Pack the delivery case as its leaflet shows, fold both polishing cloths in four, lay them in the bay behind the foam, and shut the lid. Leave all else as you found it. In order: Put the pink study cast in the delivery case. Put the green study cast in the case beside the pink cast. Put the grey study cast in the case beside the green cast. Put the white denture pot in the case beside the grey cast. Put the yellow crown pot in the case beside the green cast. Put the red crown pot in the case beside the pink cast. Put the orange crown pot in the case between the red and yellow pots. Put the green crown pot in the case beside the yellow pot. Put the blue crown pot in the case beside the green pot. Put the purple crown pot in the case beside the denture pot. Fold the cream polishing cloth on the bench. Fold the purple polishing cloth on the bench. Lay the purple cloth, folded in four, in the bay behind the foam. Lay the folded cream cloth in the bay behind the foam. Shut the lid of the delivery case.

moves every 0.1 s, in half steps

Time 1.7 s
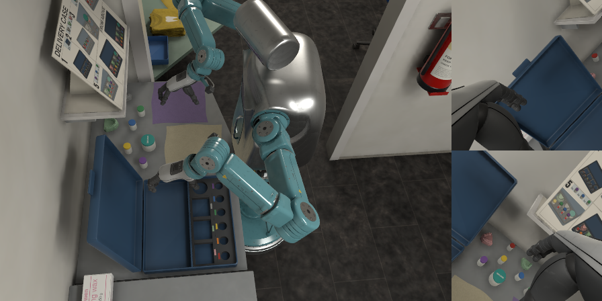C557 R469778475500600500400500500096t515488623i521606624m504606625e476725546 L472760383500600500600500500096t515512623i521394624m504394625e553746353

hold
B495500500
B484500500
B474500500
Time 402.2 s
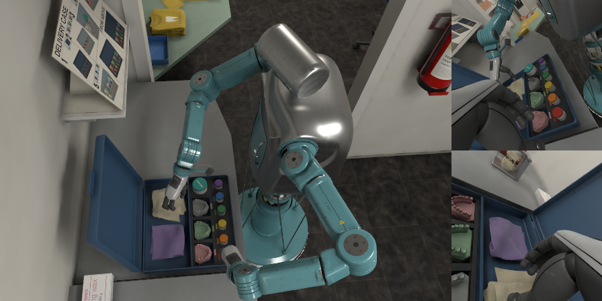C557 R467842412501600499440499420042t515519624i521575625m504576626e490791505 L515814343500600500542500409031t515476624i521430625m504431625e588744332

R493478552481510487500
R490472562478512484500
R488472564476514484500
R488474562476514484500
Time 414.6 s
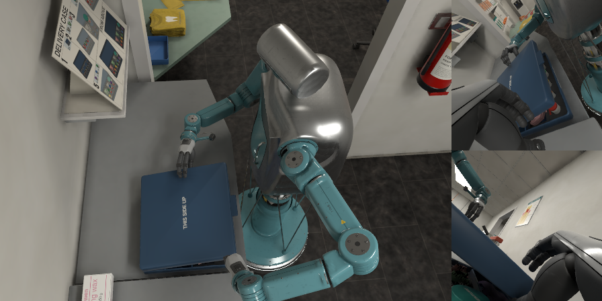C557 R474839438499553415475418449056t515511625i521583625m504582625e536832532 L518814337500600500542500409031t515476624i521430625m504431625e589744332

R503508503504500507500
R503512503505500509500
R504512505503500510500
R504510505503500510500t499501500
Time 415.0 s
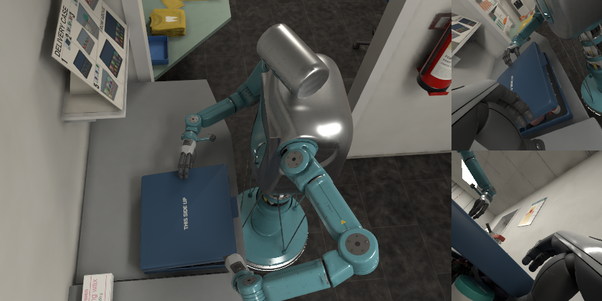C557 R475841438496555416479418447055t515512624i521583625m504582625e537832532 L518814337500600500542500409031t515476624i521430625m504431625e589744332

R502508506503502510500
R502508506502502508500
R502506506503500503500t499501500
R500504506
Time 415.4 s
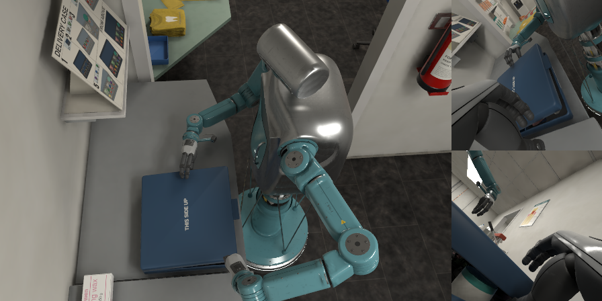C557 R475843439492556417483418446055t515512624i521583625m504582625e538833532 L518814337500600500542500409031t515476624i521430625m504431625e589744332

R499502504
R499502504
R499502504
R499502504
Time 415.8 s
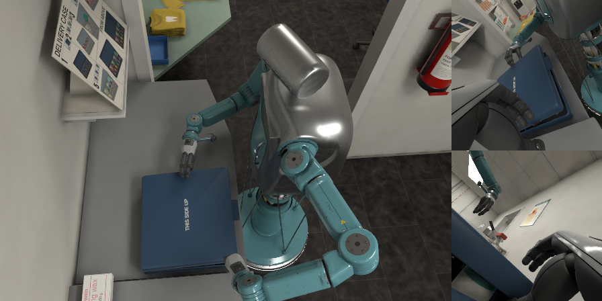C557 R475843440492556418483418445056t515511624i521583625m504582625e538832533 L518814337500600500542500409031t515476624i521430625m504431625e589744332

R499502502t500502500
R499500502
R499500502
hold
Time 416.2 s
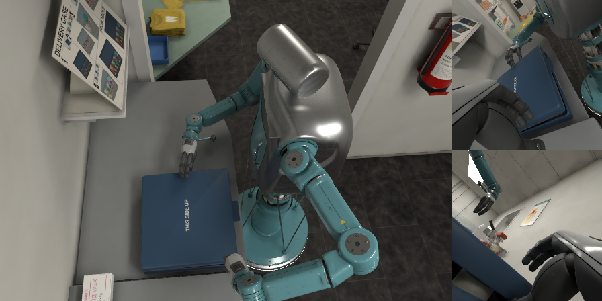C557 R475844441492556418483418445057t515510624i521583625m504582625e538832533 L518814337500600500542500409031t515476624i521430625m504431625e589744332

R501502502t500503500
hold
R502504499t501504500
hold
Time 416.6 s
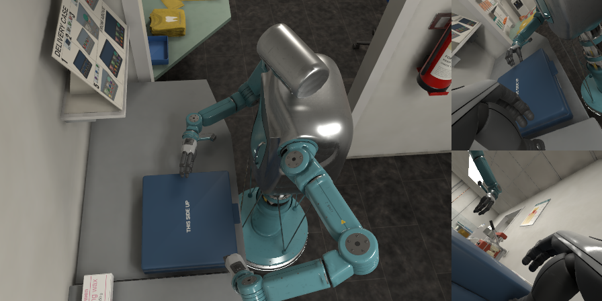C557 R475844441492557418483418445056t514511624i521583625m504582625e538832533 L518814337500600500542500409031t515476624i521430625m504431625e589744332

R500504500
hold
hold
R501502498t501501500
R501504498
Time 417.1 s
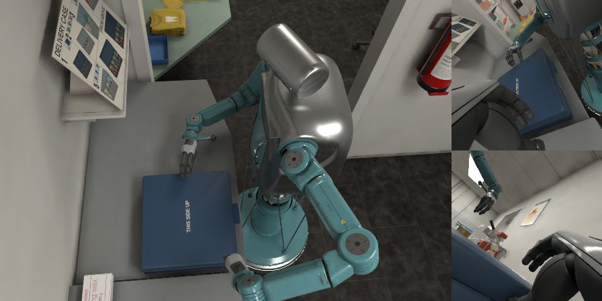C557 R475845442492557418483418445054t515513624i521583625m504582625e538832533 L518814337500600499542500409031t515476624i521430625m504431625e589744332

Rt502500500
R500504500
Rt502499500
R500502500t501498500
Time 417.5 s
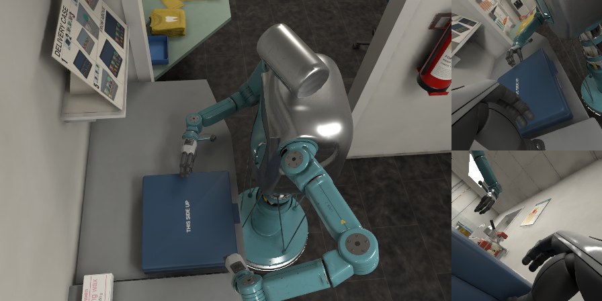C557 R475845442492557418483418445054t515513624i521583625m504582625e538833533 L518814337500600500542500409031t515476624i521430625m504431625e589744332

hold
R501500502
R501500504
R499500504
R499500504t500499500
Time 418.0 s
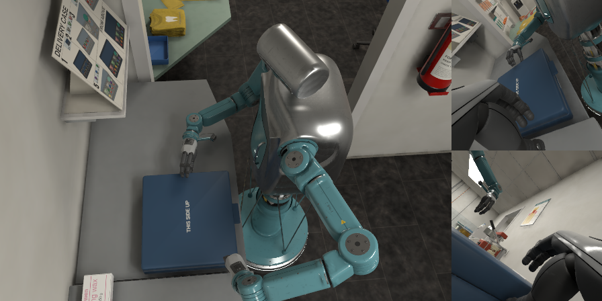C557 R475845442493556418483418445055t516512624i521583625m504582625e539833533 L518814337500600500542500409031t515476624i521430625m504431625e589744332

Rt499499500
hold
hold
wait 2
R500492513t500495500i500505500m500506500 L499496498t500506500i500494500m500494500
